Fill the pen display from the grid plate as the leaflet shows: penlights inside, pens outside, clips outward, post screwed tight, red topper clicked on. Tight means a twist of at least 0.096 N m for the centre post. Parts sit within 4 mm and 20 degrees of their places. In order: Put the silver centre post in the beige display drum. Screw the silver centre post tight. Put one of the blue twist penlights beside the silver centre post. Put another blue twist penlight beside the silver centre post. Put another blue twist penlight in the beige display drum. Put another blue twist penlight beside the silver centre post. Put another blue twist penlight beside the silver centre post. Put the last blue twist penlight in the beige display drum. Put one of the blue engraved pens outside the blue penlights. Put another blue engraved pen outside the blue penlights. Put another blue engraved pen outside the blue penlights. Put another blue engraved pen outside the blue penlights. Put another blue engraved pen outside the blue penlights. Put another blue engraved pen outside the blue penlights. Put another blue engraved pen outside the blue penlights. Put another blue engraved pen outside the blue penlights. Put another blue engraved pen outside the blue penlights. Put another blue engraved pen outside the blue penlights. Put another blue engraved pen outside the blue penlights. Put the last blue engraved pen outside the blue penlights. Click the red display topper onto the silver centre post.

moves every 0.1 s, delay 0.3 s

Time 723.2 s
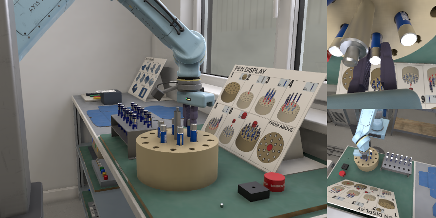C511 R516554454500600500440500580015e452453441

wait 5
R500500500500500500514
R500500500500500500509
hold
hold
hold
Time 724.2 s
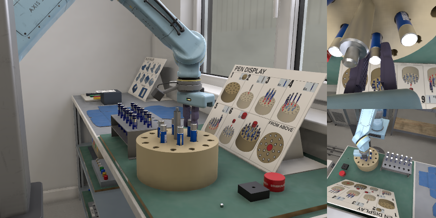C511 R516554454500600500440500580024e452453441

R500500501
R499499502
hold
hold
hold
R500493500500500500503
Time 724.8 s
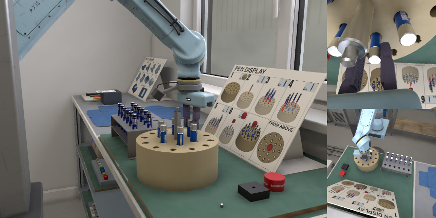C511 R516554455500600500440500580024e452453441

R500485501
R496476505500501500500
R491472510500503500496
R483480518500504500500
R477492526500506500500
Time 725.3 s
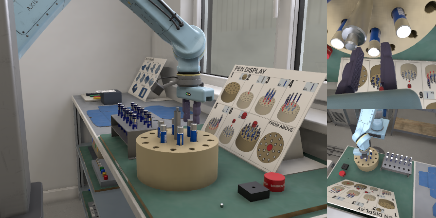C511 R515549455500600500440500580027e451452440

R475497530500507500500
R474497531500507500500
R474497530500507501500
R475498529500507501500
R476498530500507500500
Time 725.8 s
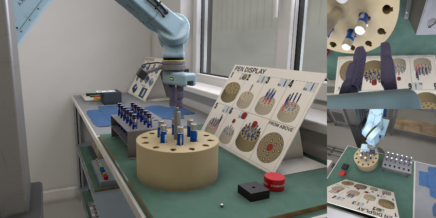C511 R505542468501600500448500586023e440448443

R475499531500507500500
R478508527500506500500
R481517522500505500500
R488520514500503500500
R496516505501501500500
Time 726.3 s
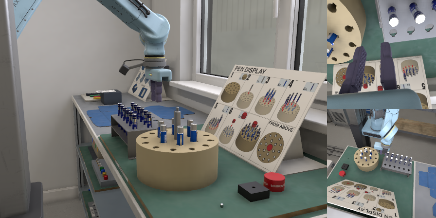C511 R491541484500600500460500592023e431447449

R500510500
hold
hold
hold
R499502500
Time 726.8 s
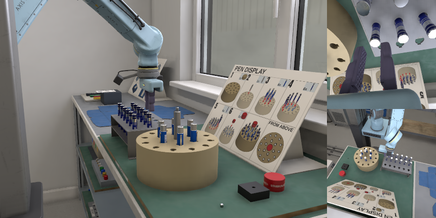C511 R487549489500600500464500593023e429451455

R498505500
R498509500
R499511500
R500513499
R500513499499500500500
R500509499
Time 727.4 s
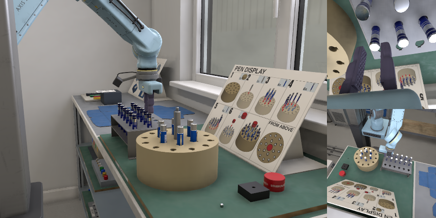C511 R486551489500600501464500593023e429451456

R500506498
hold
hold
hold
R500500500500500500486
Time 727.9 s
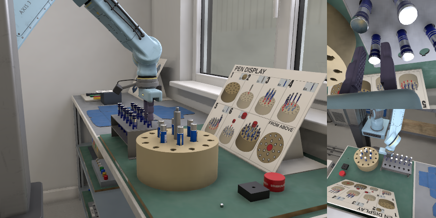C511 R486556488500600500464500593023e431454458

hold
hold
hold
hold
R500500500500500500494
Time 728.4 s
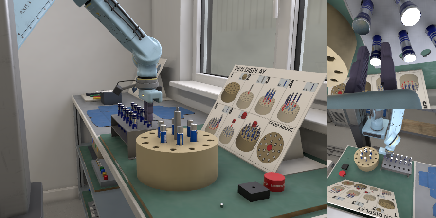C511 R486557488500600500464500593015e431454458

hold
hold
R500492500
R500483500
R500471500
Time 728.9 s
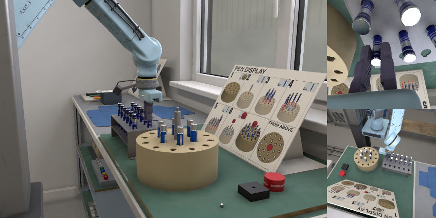C511 R486557488500600500464500593014e431454458

R500462501
R500458501
R501457499
R504457497
R507459494
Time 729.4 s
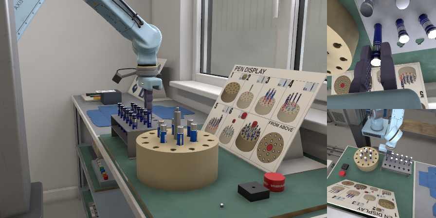C511 R486545488500600500464500593014e428449453

R515465488
R523473481
R529483477
R531492475
R532498474
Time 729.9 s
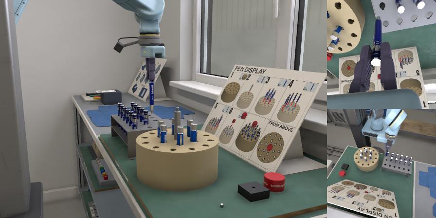C511 R490523485500600500464500593014e425443445

R533500473
R532500473
R533500473
R534501473
R532505474
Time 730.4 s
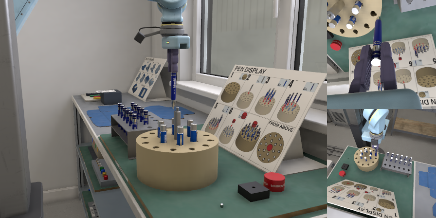C511 R507518471500600500464500593014e435444441

R526517479
R519527484
R511527491
R504520496
R500510499
